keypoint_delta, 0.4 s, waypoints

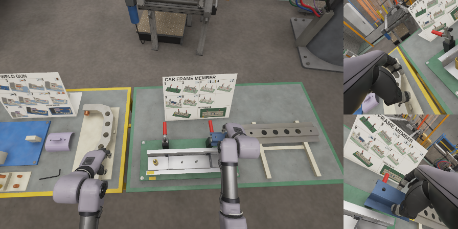R 256 754 250, 0 100 0, 12 0 99, 21, tips 16 20 124, 22 68 126, 5 45 63, -12 43 56, -28 41 51. L -282 723 119, 0 100 0, 0 0 -100, 44, tips 15 -17 124, 23 -76 125, 5 -76 125, -11 -40 66, -27 -37 59. Base. Head 0 64. Camera 985, 0 90 44, 100 0 0

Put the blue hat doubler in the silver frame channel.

R501499501503500515499499484t502511498i499489498m500500500r500500500l500500500 L501500501501500495501500504t500500500m500500500r500500500l500500500 B453585500 E501500
